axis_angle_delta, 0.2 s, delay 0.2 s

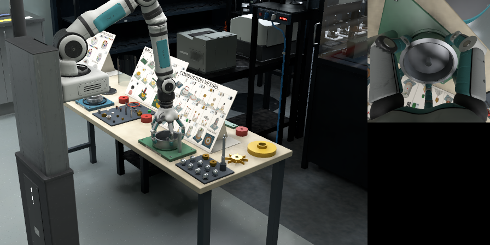R 451 -100 905, 1 0 -100, 33 94 0, 112, tips 0 -65 147, 61 -21 147, 38 51 147, -38 51 146, -61 -21 147. Base. Camera -777 -1733 1855, 58 71 -40, 78 -63 1

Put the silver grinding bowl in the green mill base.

position: 0.0 0.0 0.1; rotation: -0.78 0.32 -0.53 0.1; gripper: 9.7; thumb: 0.0 2.6 -0.3; index: -4.3 1.5 -1.0; middle: -2.6 -3.5 -1.0; ring: 2.7 -3.6 -1.0; little: 4.2 1.5 -1.0
base: 0.0 0.0 0.0
